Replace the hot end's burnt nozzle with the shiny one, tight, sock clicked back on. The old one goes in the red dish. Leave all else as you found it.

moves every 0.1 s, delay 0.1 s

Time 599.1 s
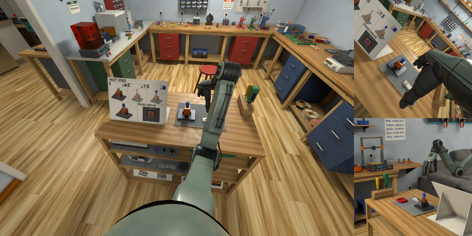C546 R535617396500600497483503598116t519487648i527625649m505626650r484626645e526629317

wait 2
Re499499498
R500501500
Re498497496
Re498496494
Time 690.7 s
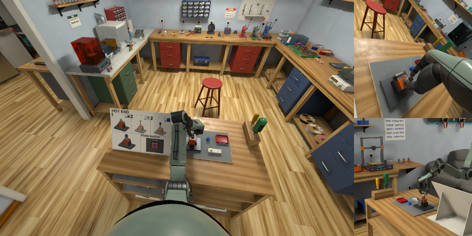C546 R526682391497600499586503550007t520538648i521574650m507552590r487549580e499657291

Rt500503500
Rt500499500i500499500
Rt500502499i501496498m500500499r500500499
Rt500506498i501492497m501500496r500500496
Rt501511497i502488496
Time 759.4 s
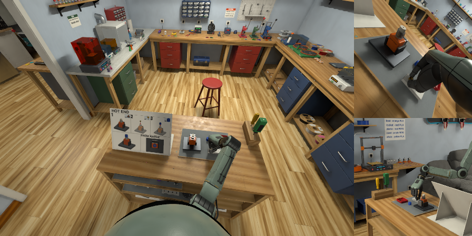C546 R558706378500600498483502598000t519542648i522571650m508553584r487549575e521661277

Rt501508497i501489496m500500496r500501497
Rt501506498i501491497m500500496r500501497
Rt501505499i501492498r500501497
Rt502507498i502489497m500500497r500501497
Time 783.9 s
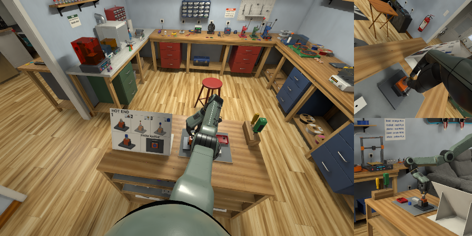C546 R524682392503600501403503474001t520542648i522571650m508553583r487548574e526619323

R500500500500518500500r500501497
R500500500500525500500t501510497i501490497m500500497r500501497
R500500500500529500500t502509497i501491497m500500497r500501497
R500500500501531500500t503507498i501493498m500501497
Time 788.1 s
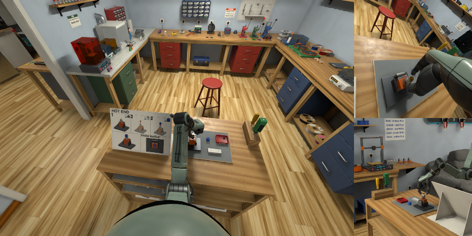C546 R526682392498600498571503570018t519531648i520582650m508553589r487548580e501659287

R501500500501464500500
R500500501501464501500
R500500500500464501500
R501499500500464501500
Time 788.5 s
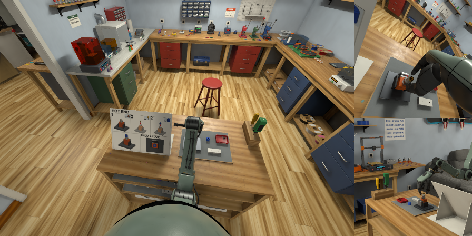C546 R525682392500600497524503597018t519531648i520582650m508553589r487548580e507660284

R501499501501464501500
R501500501501464501500
R501500500500463501500
R500499500499462501500
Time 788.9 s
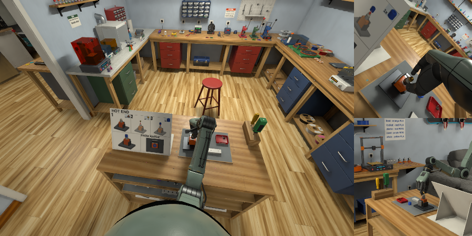C546 R525682392501600498469503595018t519531648i520582650m508553589r487548580e515656289

R500499500500461501500
R500499501500460501500
R501499501499460501500
R500499500499461500500
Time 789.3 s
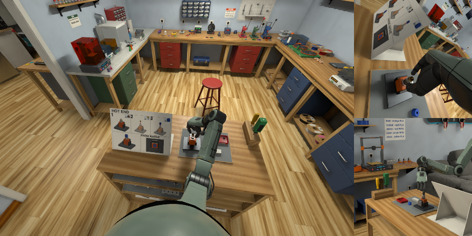C546 R525682392502600499420503560018t519531648i520582650m508553589r487548580e522645302

R499499500500464500500
R499499500500467501500
R500499500499469500500
R500499500499471500500i500499500
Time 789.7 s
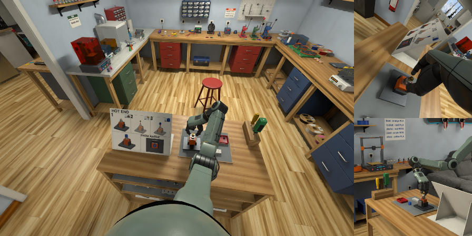C546 R525682392503600500401503510018t519531648i520582650m508553589r487548580e526631315

R500499501500473500500t500504499i500495499r500500499
R499499500500479500500t500502500i500497500r500501500
Rt500504499i500496499
R500499500500498499500t500499501i500501501r500500501
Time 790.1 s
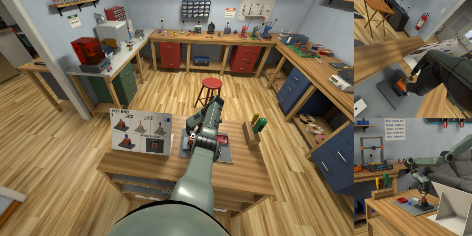C546 R524682392502600501403502474014t519533648i520579650m508553589r487549579e526619323

Rt500499500i500499500
Rt501504499i501495499m500500499r500500498
R500500500t500502500i500497500m499500501r500500499
Rt500504500i500496500r500500501
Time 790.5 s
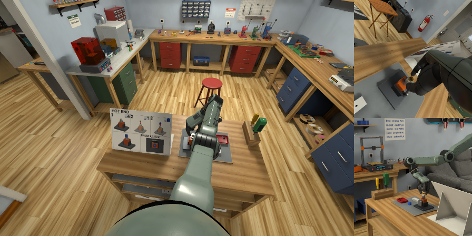C546 R524682392503600501404503474011t520535648i521576649m508553589r487549579e526619324

Rt500502501i500498501r500500501
Rt500503500i501496500
Rt500503500
Rt500504500i500498500
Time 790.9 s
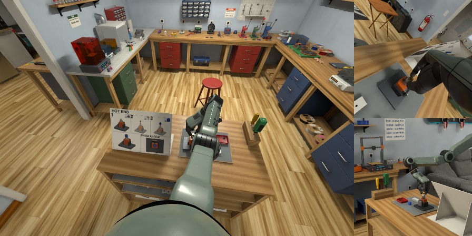C546 R524682392503600501403503474006t520538648i521573650m507553590r487549580e526619324

Ri499500500
Rt500501500i500497499m500500499
Rt500504498i501492497m500500497r500500498
Rt501509497i502488496m501500496r500500496
Rt501510497m501500496
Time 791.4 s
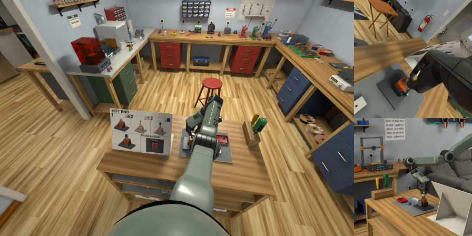C546 R524682392503600501403503474002t520541648i521570649m508553587r487549578e526619324

Ri502489497m500500496r500500496
R501499500500504500500t501510497m500500496r500500497
R501499500500512500500m500500496r500500497
R500500500500520500500m500500496r500501497
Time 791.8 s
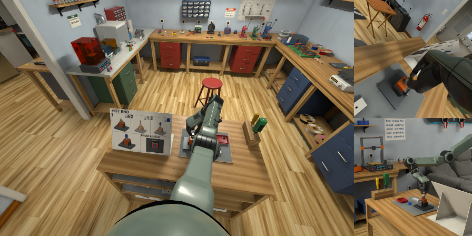C546 R524682392503600500402503482002t520541648i522570650m508553582r487549573e526623321

R501500499500527500500m500500496r500501497
R501500499500530500500
R500500500500532500500m500500497r500501497
R501500500501535500500
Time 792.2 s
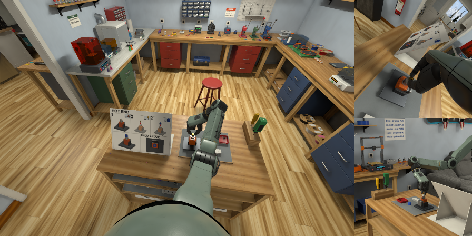C546 R525682392503600498404503527002t519541648i522570650m508553578r487550570e525638310

R501500499501538500500m500501497r500501498
R500500499501540500500
R500500499500540500500
R500500499500540500500
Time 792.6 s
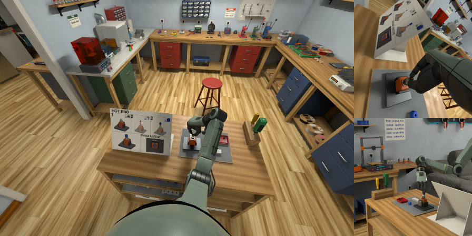C546 R525682392501600497436503577002t518541648i522570650m508554576r486551568e519651295

R500501500500539500500t504509497r500501499
R500500499500538499500
R500500499500537499500
R500501499500536499500
